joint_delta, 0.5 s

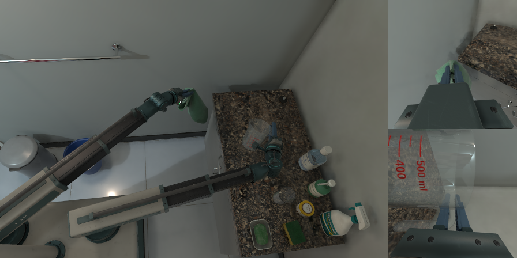R joints 80 154 151 -108 61 -161, 391 -946 1075, 90 -33 -28, 20 -25 95, 11. L joints -51 182 174 1 -31 -1, 648 -584 1018, 53 -67 -52, -79 -62 0, 9. Torso joints 654. Camera -75 -443 2075, 43 -12 -90, -12 -99 7

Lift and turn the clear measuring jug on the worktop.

R468496496508310522489 L514493493491507509496 T502
